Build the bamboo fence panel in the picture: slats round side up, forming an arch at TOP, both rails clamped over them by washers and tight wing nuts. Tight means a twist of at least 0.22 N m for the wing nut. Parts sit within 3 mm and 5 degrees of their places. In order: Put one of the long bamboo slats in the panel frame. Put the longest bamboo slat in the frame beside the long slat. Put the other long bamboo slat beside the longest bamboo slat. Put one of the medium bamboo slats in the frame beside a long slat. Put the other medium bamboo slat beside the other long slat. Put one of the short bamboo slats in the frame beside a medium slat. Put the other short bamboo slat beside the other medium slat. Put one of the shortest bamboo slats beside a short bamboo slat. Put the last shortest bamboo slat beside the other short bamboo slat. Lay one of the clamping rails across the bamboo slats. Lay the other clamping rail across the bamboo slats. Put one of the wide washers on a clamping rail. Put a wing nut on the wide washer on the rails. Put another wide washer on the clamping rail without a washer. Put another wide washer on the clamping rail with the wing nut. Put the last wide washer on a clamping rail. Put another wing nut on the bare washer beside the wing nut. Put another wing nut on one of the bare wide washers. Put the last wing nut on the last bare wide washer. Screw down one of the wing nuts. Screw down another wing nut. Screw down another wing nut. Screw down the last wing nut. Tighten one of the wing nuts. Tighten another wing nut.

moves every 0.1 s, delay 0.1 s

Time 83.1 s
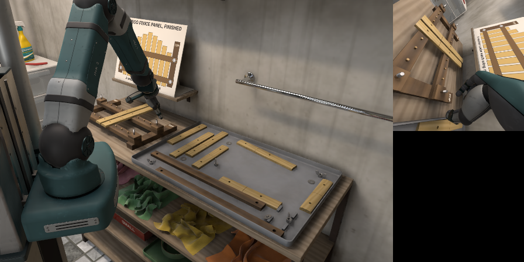C527 R463631546537593506477502597024t515520625i515573626m506544574e438518455

R568503477501522506500
R568504478501521506500
R567504478501521506500
R567505477502521505500
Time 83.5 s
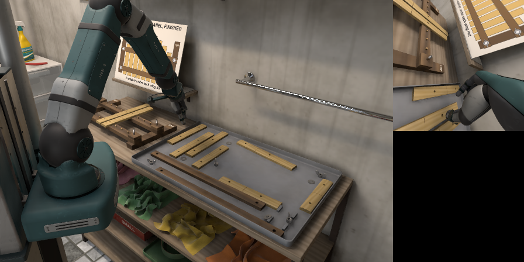C527 R489633537528596497508501600024t515520625i515573626m506544574e448519453

R567505477502520505500
R567506477502520505500
R567507478503520505500
R567508478503520505500
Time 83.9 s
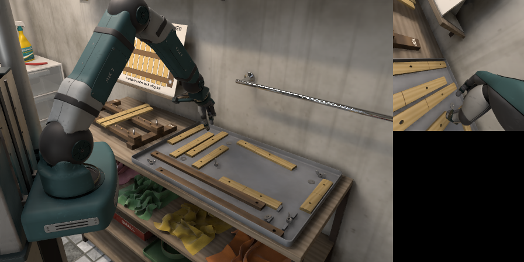C527 R511635529520598493533500594024t515520625i515573626m506544574e460523451

R567509478503519505500
R567512480503518504500
R565514481503517504500
R558516485503514503500
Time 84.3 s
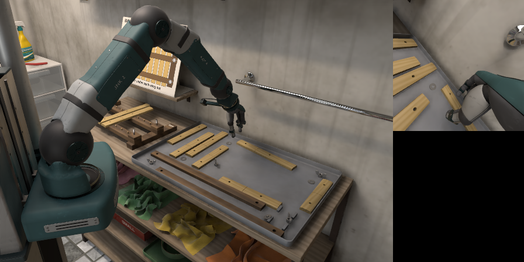C527 R541639521509599493560500580024t515520625i515573626m506544574e473531451

R548517490503511502500
R534518496502507501500
R522516500501504500500
R511510501
